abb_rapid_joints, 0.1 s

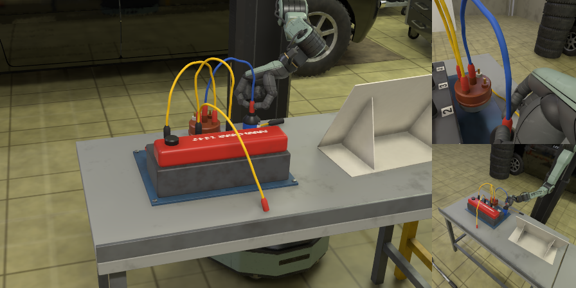R joints 19 7 89 -46 -93 128, 479 -318 132, 32 -38 -86, -77 -64 0, 4, tips 22 38 128, 24 69 131, 8 54 76, -14 52 68. Torso joints 785. Base. Camera 1935 -1005 843, -83 33 -46, 36 93 2
MoveAbsJ [18.7,7.0,89.3,-46.3,-92.6,128.0], vmax, fine, tool0;
g_MoveTo 4.4;
Set_thumb [22.4,38.2,128.1];
Set_index [24.4,69.3,130.8];
Set_middle [8.3,54.1,76.1];
Set_ring [-13.5,52.1,67.5];
Set_torso [784.8];
Set_base [0.0,0.0,0.0];

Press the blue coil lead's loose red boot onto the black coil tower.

MoveAbsJ [18.8,7.0,89.1,-46.2,-92.4,128.0], vmax, fine, tool0;
g_MoveTo 5.4;
Set_thumb [22.5,37.2,128.1];
Set_index [24.4,70.3,130.8];
Set_middle [8.3,53.9,76.3];
Set_ring [-13.5,52.2,67.6];
Set_base [-0.1,0.0,0.0];
